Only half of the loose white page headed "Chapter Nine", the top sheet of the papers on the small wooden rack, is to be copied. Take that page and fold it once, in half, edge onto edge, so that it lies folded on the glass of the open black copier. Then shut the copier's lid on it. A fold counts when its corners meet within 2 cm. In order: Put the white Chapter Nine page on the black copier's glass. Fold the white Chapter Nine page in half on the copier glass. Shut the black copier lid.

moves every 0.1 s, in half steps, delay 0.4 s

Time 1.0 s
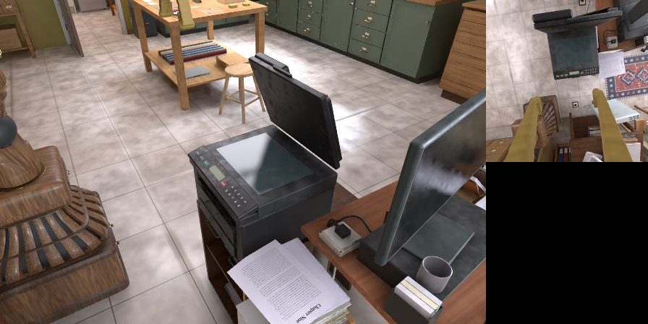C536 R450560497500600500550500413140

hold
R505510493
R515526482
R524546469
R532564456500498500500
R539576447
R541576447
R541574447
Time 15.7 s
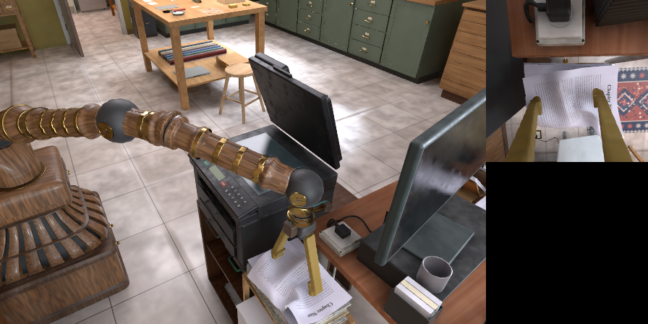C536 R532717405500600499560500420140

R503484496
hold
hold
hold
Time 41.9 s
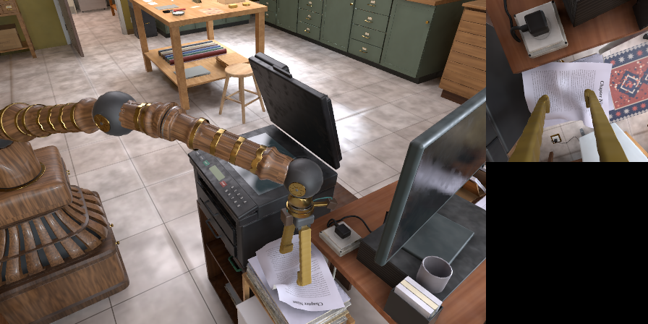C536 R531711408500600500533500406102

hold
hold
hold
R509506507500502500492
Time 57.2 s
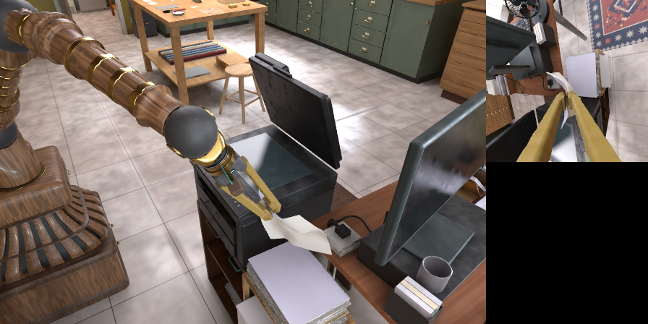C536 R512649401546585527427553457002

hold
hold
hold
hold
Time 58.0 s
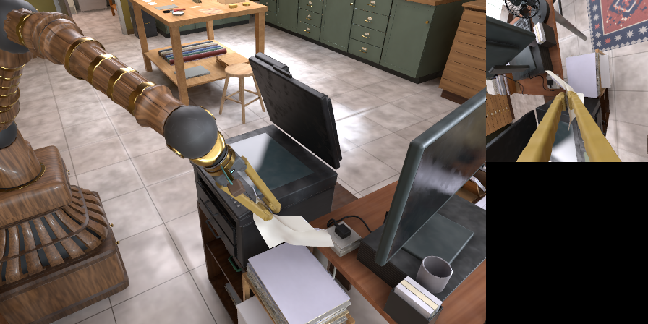C536 R512649401546585527427553457002

hold
hold
hold
hold
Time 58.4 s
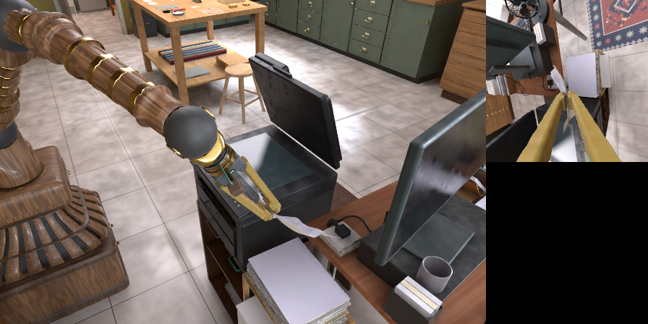C536 R512649401546585527427553457002

hold
hold
hold
hold
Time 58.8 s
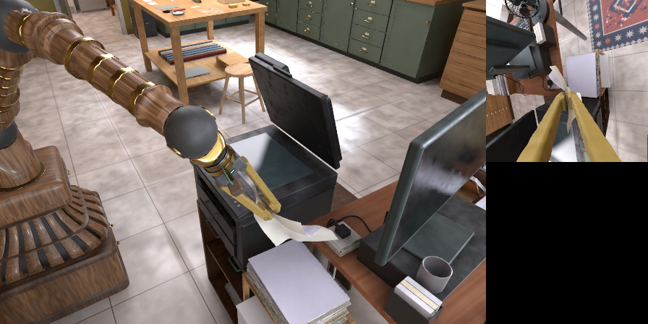C536 R512649401546585527427553457002

hold
hold
hold
hold
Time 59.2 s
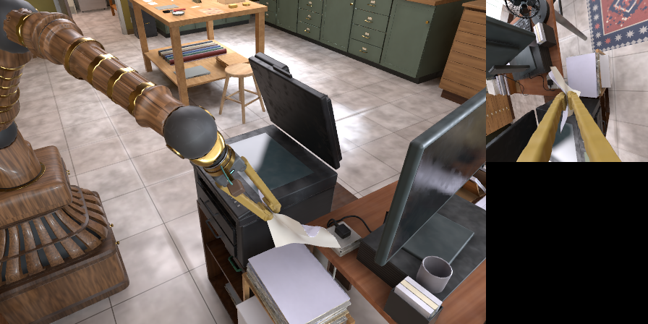C536 R512649401546585527427553457002

hold
hold
hold
hold
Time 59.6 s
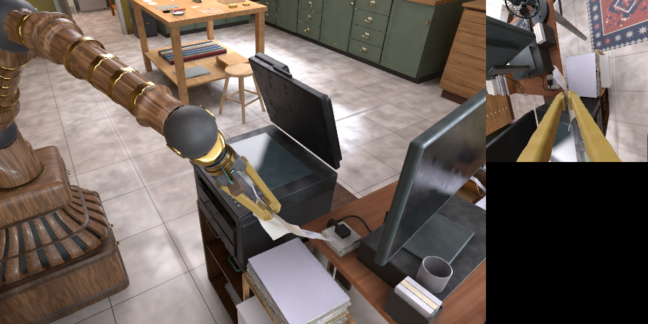C536 R512649401546585527427553457002

hold
hold
hold
hold
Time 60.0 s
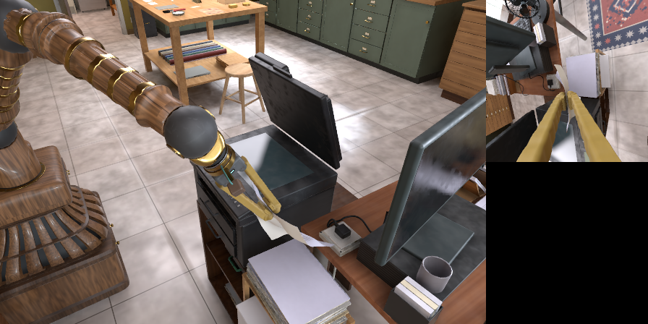C536 R512649401546585527427553457002

hold
hold
hold
hold
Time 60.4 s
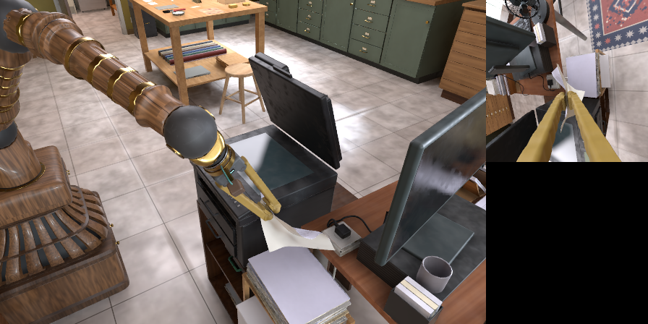C536 R512649401546585527427553457002

hold
hold
hold
hold
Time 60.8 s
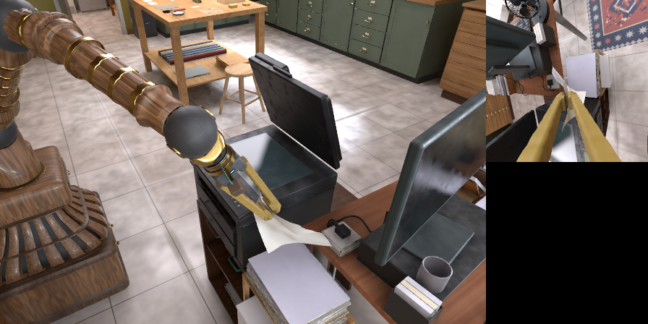C536 R512649401546585527427553457002

R499480504497500504500
R499456508495500507500
R498428512492500511500
R500412516492500515500
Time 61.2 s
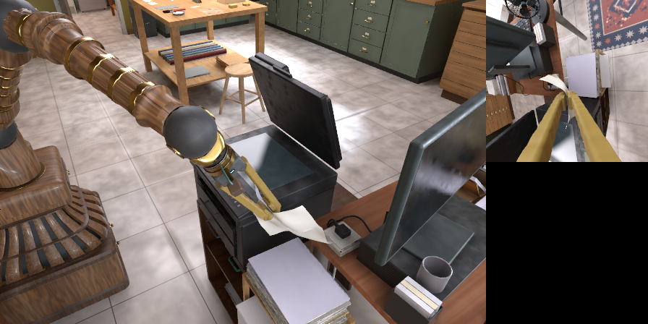C536 R512649401546585527427553457002

R499406524492500517500
R495414536492498517500
R493430556492498513500
R488446575492500513500
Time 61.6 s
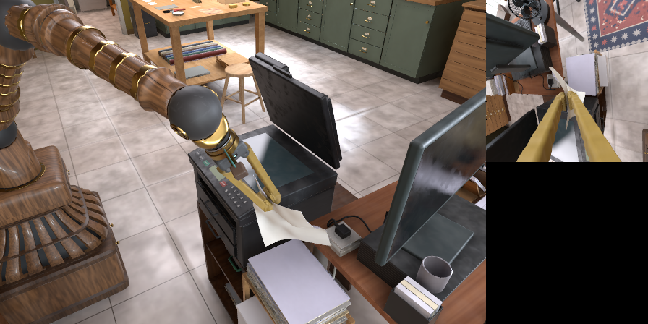C536 R512640402542588524424548456002

R485456585492500513500
R484464589492500513500
R482472590494500511500
R480480590495500509500
